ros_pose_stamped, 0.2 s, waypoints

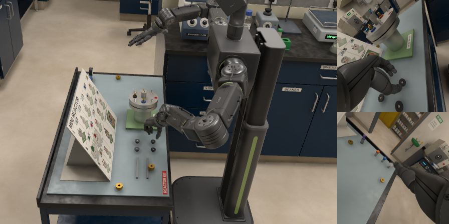R 408 -370 208, 0 -1 -100, 100 1 0, 23, tips 46 87 62, 23 120 82, 4 126 89, -15 122 82, -33 103 72. L 363 161 59, 0 0 -100, -64 77 0, 30, tips 13 -18 105, 20 -60 105, 5 -61 106, -8 -34 55, -18 -33 50. Base. Camera 452 1534 1146, -8 -82 -57, -100 4 8
right_pose: {position: {x: 0.4075, y: -0.3702, z: 0.2084}, orientation: {x: 0.705, y: 0.709, z: -0.002, w: 0.003}}
right_gripper: {position: 0.0235}
right_thumb: {thumb_x: 0.0461, thumb_y: 0.0872, thumb_z: 0.0621}
right_index: {index_x: 0.0227, index_y: 0.1204, index_z: 0.0815}
right_middle: {middle_x: 0.0035, middle_y: 0.1261, middle_z: 0.0892}
right_ring: {ring_x: -0.0149, ring_y: 0.1220, ring_z: 0.0820}
right_little: {little_x: -0.0332, little_y: 0.1031, little_z: 0.0717}
left_pose: {position: {x: 0.3633, y: 0.1608, z: 0.0589}, orientation: {x: 0.341, y: -0.940, z: 0.000, w: 0.001}}
left_gripper: {position: 0.0299}
left_thumb: {thumb_x: 0.0128, thumb_y: -0.0181, thumb_z: 0.1047}
left_index: {index_x: 0.0195, index_y: -0.0604, index_z: 0.1054}
left_middle: {middle_x: 0.0051, middle_y: -0.0608, middle_z: 0.1055}
left_ring: {ring_x: -0.0084, ring_y: -0.0340, ring_z: 0.0555}
left_little: {little_x: -0.0182, little_y: -0.0329, little_z: 0.0499}
base: {forward: 0.0000, left: 0.0000, turn_left: 0.000}

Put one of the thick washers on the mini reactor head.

right_pose: {position: {x: 0.4076, y: -0.3703, z: 0.2084}, orientation: {x: 0.705, y: 0.710, z: -0.003, w: 0.003}}
right_gripper: {position: 0.0232}
right_thumb: {thumb_x: 0.0461, thumb_y: 0.0871, thumb_z: 0.0621}
right_index: {index_x: 0.0228, index_y: 0.1204, index_z: 0.0816}
right_middle: {middle_x: 0.0035, middle_y: 0.1287, middle_z: 0.0857}
right_ring: {ring_x: -0.0150, ring_y: 0.1220, ring_z: 0.0820}
right_little: {little_x: -0.0337, little_y: 0.1022, little_z: 0.0720}
left_pose: {position: {x: 0.3633, y: 0.1616, z: 0.0475}, orientation: {x: 0.341, y: -0.940, z: 0.000, w: 0.001}}
left_gripper: {position: 0.0296}
left_thumb: {thumb_x: 0.0128, thumb_y: -0.0180, thumb_z: 0.1048}
left_index: {index_x: 0.0195, index_y: -0.0596, index_z: 0.1053}
left_middle: {middle_x: 0.0051, middle_y: -0.0610, middle_z: 0.1056}
left_ring: {ring_x: -0.0085, ring_y: -0.0342, ring_z: 0.0553}
left_little: {little_x: -0.0178, little_y: -0.0322, little_z: 0.0499}
base: {forward: 0.0000, left: -0.0001, turn_left: 0.000}
